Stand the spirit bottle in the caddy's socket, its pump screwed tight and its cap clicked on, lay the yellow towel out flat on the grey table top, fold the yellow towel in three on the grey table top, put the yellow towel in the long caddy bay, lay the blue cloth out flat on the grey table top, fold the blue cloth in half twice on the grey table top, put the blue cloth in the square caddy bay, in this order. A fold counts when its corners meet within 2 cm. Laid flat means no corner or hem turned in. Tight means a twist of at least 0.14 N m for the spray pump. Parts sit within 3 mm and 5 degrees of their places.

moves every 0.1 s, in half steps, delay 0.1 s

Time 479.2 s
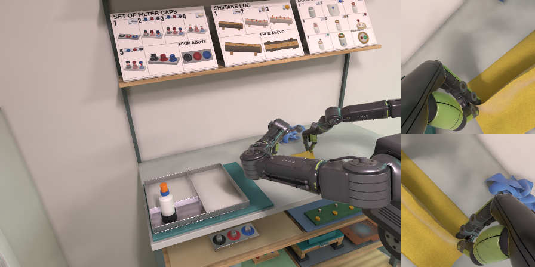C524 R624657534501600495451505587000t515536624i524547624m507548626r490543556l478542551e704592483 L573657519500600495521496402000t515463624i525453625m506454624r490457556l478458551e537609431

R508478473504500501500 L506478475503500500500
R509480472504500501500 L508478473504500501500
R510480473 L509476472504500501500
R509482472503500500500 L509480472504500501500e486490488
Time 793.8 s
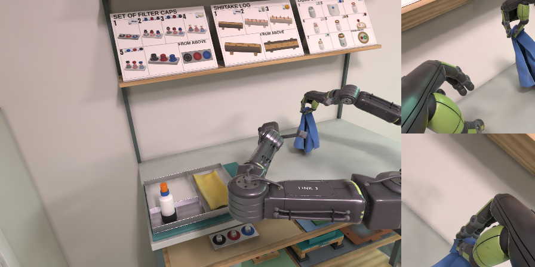C524 R614605539469584545453445569000t516533623i523545624m506543623r490543556l478542551e706609473 L567615484527579554497557418047t515484625i524423625m506423626r490459566l479461560e520593369

R509440478504498504500
R509440478506498503500
R507440476506500503500
R507438476504500504500
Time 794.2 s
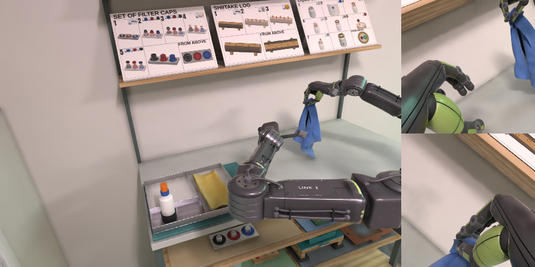C524 R615593535466581548453441566000t516533623i523545624m506543623r490543556l478542551e708604473 L567615484527579554497557418047t515484625i524423625m506423626r490459566l479461560e520593369

R508440473504498504500
R510442473506498503500
R509440472507500504500
R509442472504500504500e504472501
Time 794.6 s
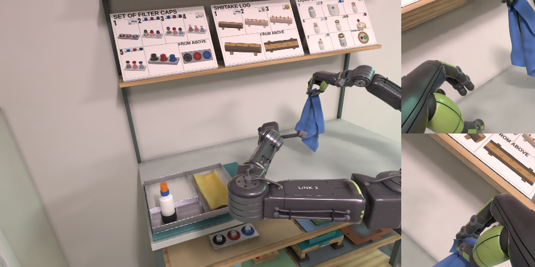C524 R616580530464578551454438564000t516533623i523545624m506543623r490543556l478542551e708599474 L567616484527579554497557418047t515484625i524423625m506423626r490459566l479461560e520593369

R509446472504498504500
R509452475506498503500
R507460479
R507474485501500501500
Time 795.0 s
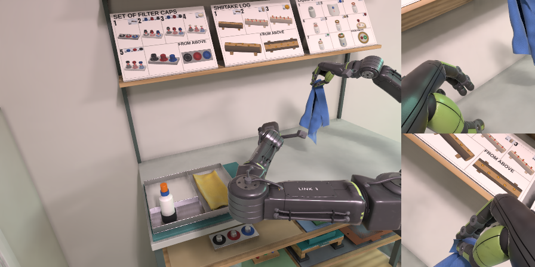C524 R618569524461575553456434561000t516533623i523545624m506543623r490543556l478542551e709594474 L567615484527579555497557418047t515484625i524423625m506423626r490459566l479461560e520593369

R506486492
R503494497501500501500
hold
hold
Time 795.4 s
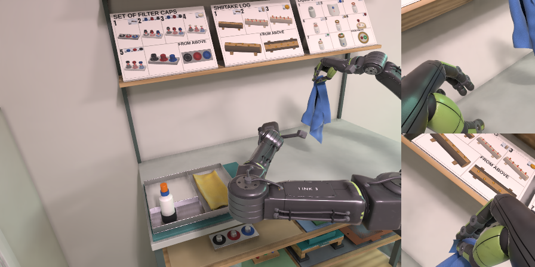C524 R618565523461574554456433560000t516533623i523545624m506543623r490543556l478542551e709592474 L567615484527579554497557418047t515484625i524423625m506423626r490459566l479461560e520593369

hold
hold
R506498497
hold
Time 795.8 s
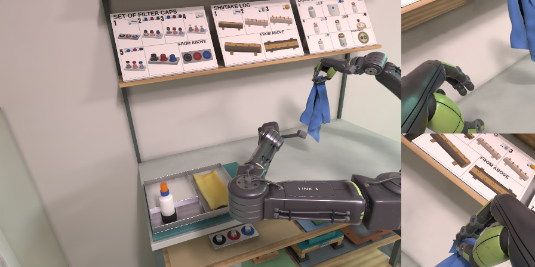C524 R618565523460574554456433560000t516533623i523545624m506543623r490543556l478542551e709592474 L567615484527579554497557418047t515484625i524423625m506423626r490459566l479461560e520593369

hold
R504498499
hold
hold
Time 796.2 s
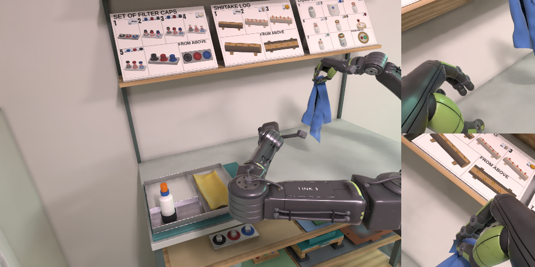C524 R618566523460574554456433560000t516533623i523545624m506543623r490543556l478542551e709592474 L567615484527579554497557418047t515484625i524423625m506423626r490459566l479461560e520593369

hold
hold
hold
hold
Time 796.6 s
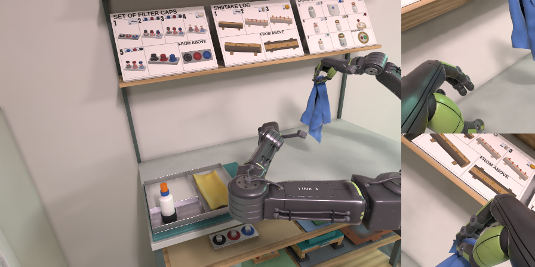C524 R618566523460574554456433560000t516533623i523545624m506543623r490543556l478542551e709592474 L567615484527579554497557418047t515484625i524423625m506423626r490459566l479461560e520593369

hold
hold
hold
hold
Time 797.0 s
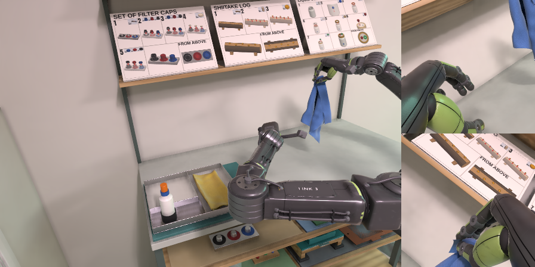C524 R618566523461574554456433560000t516533623i523545624m506543623r490543556l478542551e709592474 L567615484527579554497557418047t515484625i524423625m506423626r490459566l479461560e520593369

hold
hold
hold
hold
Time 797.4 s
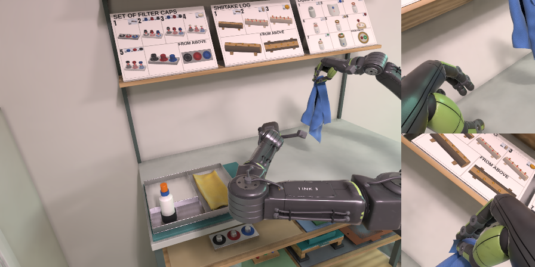C524 R618566523461574554456433560000t516533623i523545624m506543623r490543556l478542551e709592474 L567615484527579554497557418047t515484625i524423625m506423626r490459566l479461560e520593369

hold
hold
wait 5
L504494499499498493500
L507492499497496486500t500499500i500501500m500501500
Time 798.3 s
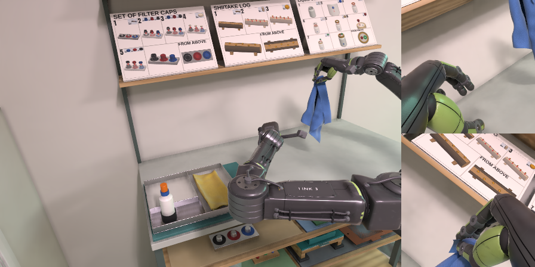C524 R618566523460574554456433560000t516533623i523545624m506543623r490543556l478542551e709592474 L567615484527579554497557418047t515484625i524423625m506423626r490459566l479461560e520593369

L510490502495494480500
L514486503493492473500t500498500i500500501
L518486507493490467500t500494499i500502500m500503499r500500499l500500499
L522488509492488466500t500499500i500501500m500501500r500501500l499500500
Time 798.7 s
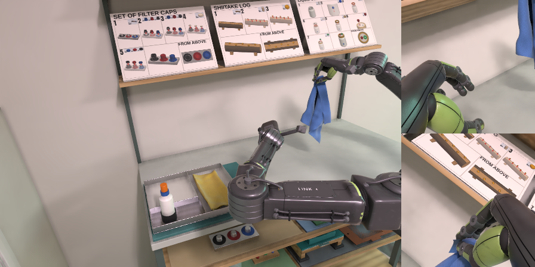C524 R618566523460574554456433560000t516533623i523545624m506543623r490543556l478542551e709592474 L569614485537576553509554416045t515483625i524423626m506423626r490459566l479461560e521594370

L525488509492488466500t500495499i500503499m500503499l500500499
L530488510492488466500t500501500i500501500m500501500r500500501l500500501
L534488512492488463500t500496500i500503500m500502500r500499499l501500500
L538488513492490463500t500500501r500499500
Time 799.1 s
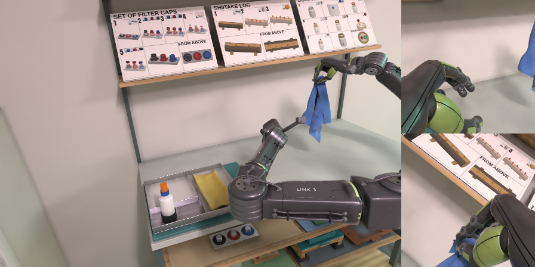C524 R618566523461574554456433560000t516533623i523545624m506543623r490543556l478542551e709592474 L574611487551568553530543415038t515479624i524425625m506426625r490460566l479461559e521597374

L538490513494490465500t500495500m500503500
L539492515492488466500t500501500m500501500r500500501
L545494515492488466500t500501500i500501500m500501500e512520536
L548496515492488463500t499500500i500501500
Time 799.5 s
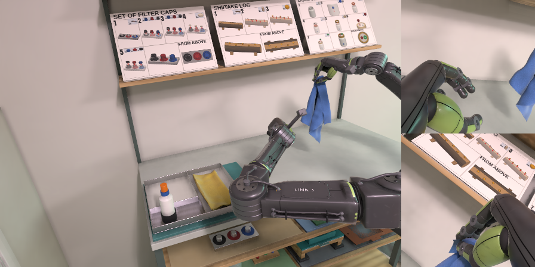C524 R618566523461574554456433560000t516533623i523545624m506543623r490543556l478542551e709592474 L583609490563556554547528416034t515476624i524428625m506428625r490459566l479461559e523602380

L548498515492490463500t500495499i500502499m500502499r500500499
L549502516492490466500t500499500i500502500m500502500r500501500
L549498519495492469500t500495499i500502500m500502500r500500499
R503496497 L552500519498496475500t500501501r500500501
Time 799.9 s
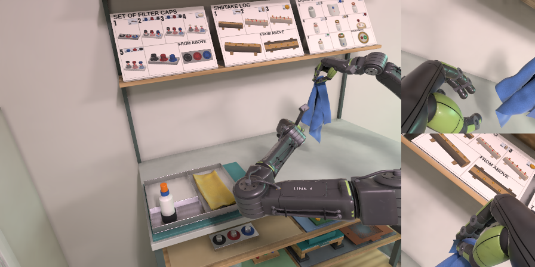C524 R619566523460574554456433560000t516533623i523545624m506543623r490543556l478542551e710592474 L593608494572541556558508419030t515475624i524430625m506430625r490460566l479461559e527608388

L556500524500502483500t500496500i500501500m500502500r500500499e526522547
L563500528503508492500t500502500i500499500m500499500r500500501
L565498532504510493500t500501500i500501500m500500501
L563496531506510494500
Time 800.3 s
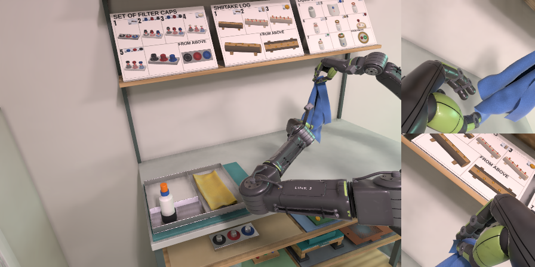C524 R619566523461574554456433560000t516533623i523545624m506543623r490543556l478542551e709593474 L605609500578531555558500418027t515473624i524431625m506431625r490460566l479461559e533614398

L551498523504506496500m500501500
L538498516503504497500
L521498507
hold
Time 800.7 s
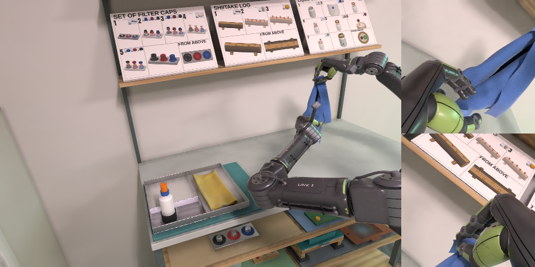C524 R619565523460574554456433560000t516533623i523545624m506543623r490543556l478542551e709592474 L616608506582526551553500415029t515475624i524432625m506431625r490460567l479461559e540617407

Lr500500499
hold
hold
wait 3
L506498503e503492506
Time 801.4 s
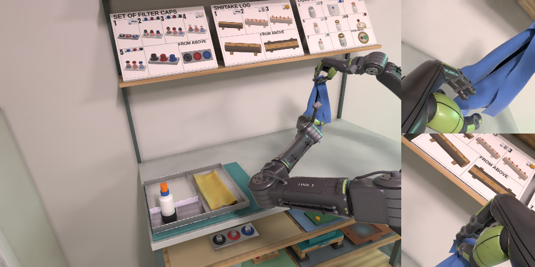C524 R619565523460574554456433560000t516533623i523545624m506543623r490543556l478542551e709592474 L617608506582526551553500415029t515475624i524432625m506432625r490460566l479461559e540618407

L513498507
L520500512
L525504515
L529502516
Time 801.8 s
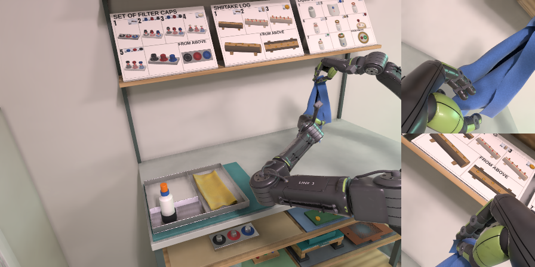C524 R619565523460574554456433560000t516533623i523545624m506543623r490543556l478542551e710592474 L619609508582526551553500415029t515475624i524432625m506432625r490460566l479461559e542617410

L529502516
L530502510
L531502506
L531500506
